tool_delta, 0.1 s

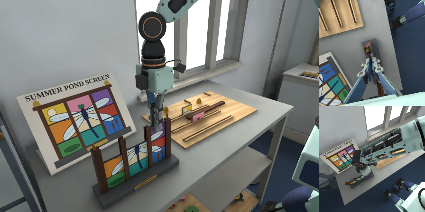R -19 329 521, 0 100 0, 61 -1 -80, 5. Base. Camera 504, -1 46 89, 100 3 0

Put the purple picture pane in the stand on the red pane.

R500500500500500500516 B500500500
